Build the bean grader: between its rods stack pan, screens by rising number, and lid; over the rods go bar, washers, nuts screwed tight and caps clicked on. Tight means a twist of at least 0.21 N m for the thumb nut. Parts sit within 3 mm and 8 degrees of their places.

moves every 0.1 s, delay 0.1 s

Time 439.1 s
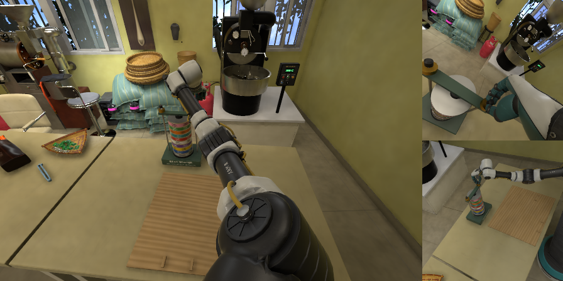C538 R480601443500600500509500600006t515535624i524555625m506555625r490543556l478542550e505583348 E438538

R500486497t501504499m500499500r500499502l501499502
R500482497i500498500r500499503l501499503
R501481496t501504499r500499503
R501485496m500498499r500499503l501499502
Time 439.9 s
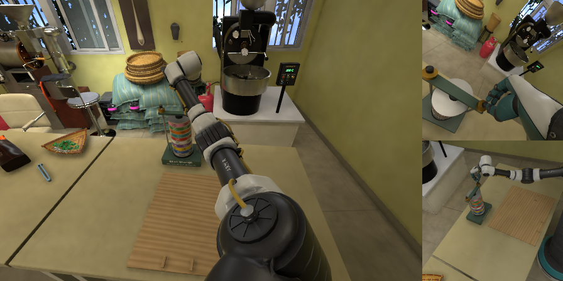C538 R480594443500600500509500600002t516537624i524554625m506553625r490541561l479540555e503579349 E438538

Rt500505500m500499500
R500494495t500489500i501518501m500515500
R500488492t500476501i501524501m501529502
R499484484t500465500i501534500m500532500
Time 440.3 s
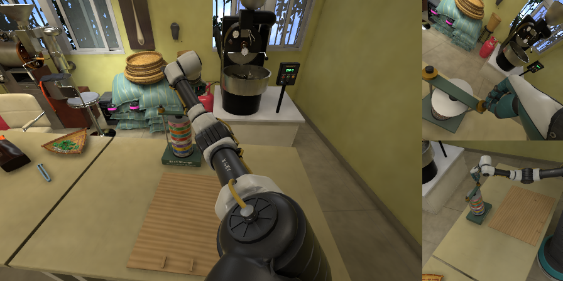C539 R479594442500600500508500600000t515539625i524553626m506553625r490540566l478539560e503579349 E438538

R498483472t500469500i499525500m500530500
R498483461t500480499i499521499m500519499
R497484454i499511499m500511499
R497484453
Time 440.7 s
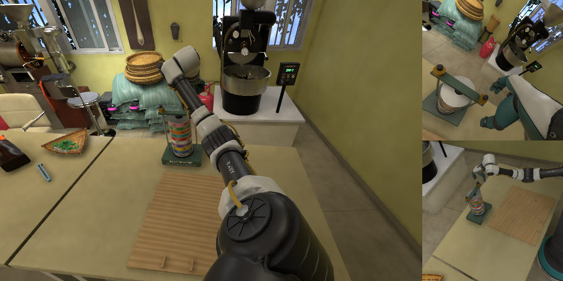C539 R479588433500600500509500600072t515502625i524589626m506590626r490540566l478539560e509583348 E438538

R496485456
R497487463
R497490473
R498493483
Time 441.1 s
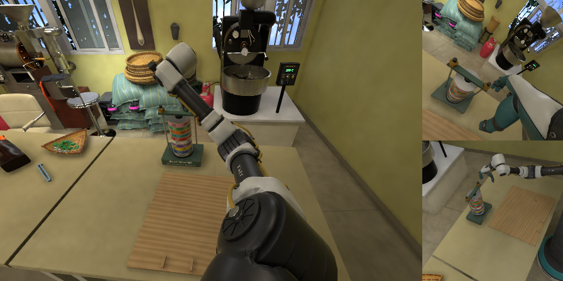C538 R477583417501600501508499600080t515499624i524594625m506594625r490540566l478539560e520585348 E438538

R499496492
hold
hold
hold
